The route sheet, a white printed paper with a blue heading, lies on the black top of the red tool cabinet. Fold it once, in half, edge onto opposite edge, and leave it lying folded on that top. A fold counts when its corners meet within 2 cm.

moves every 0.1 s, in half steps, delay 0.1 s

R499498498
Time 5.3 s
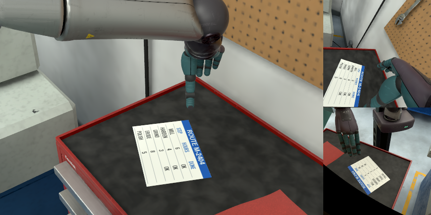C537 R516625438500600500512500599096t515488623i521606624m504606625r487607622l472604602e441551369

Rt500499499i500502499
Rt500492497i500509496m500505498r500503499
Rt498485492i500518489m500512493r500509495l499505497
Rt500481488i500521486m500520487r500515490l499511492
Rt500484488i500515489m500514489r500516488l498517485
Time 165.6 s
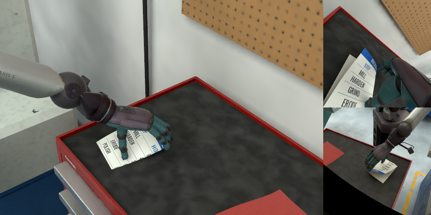C537 R490671443528596491593476527087t514497625i521599626m504598626r488594622l473595607e377585417

R496502493508500473500
hold
hold
hold
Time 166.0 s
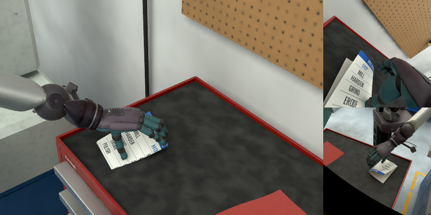C537 R489669443541591496588461525087t514497625i521599626m504598626r488594622l473595607e367595417

R502500499500500500500
Rt501500500
hold
hold
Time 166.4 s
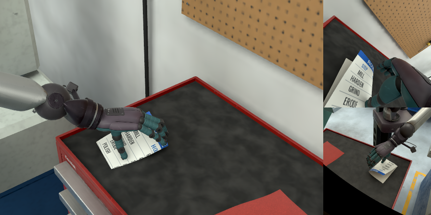C537 R489669443541591496589461525087t514497625i521599626m504598626r488594622l473595607e367595417

hold
R499506496503494495500
R497510495504488491500t501504501i500498501m500499500
R493512496504484493500t501508501i500496501m500498500
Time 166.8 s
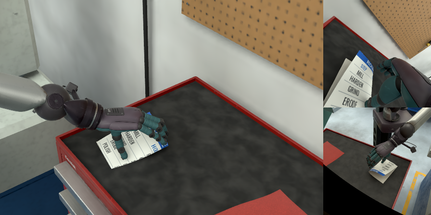C537 R489669443542591497588460526087t514496625i521599626m504598626r488594622l473595607e366595417

R495514497501484494500t501505501i500497500m500499500
R497516497500486498500t500505501i500498500m500499500
R499516498500486500500t501501500
R499518496497488505500t501502500m500499500
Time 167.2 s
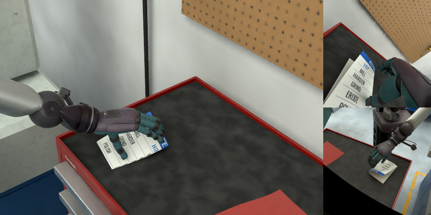C537 R487669444544590502584458533079t514502626i521596626m504596626r488594622l473595607e369590415

R500520498494488509500t501499500
R504522499490492516500t501500500i500499500m500499500l500499500
R508524500487496521500t500500499i500498500m500499500r500499500l500499501
R510526500483498527500
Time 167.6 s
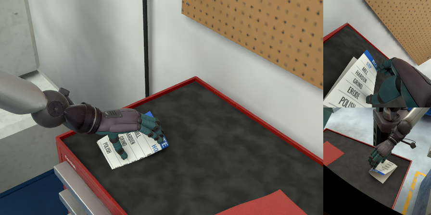C537 R487670444537593502585465540074t515507626i521595627m504595626r488594622l473595607e377579412

R510526500483500529500t500499500i500498500m500498500r500498500l500499501
R511524498483500527500t501501500i500497500m500496500r500496500l500497501
R509522498484500523500t501502500
R507520498487498520500
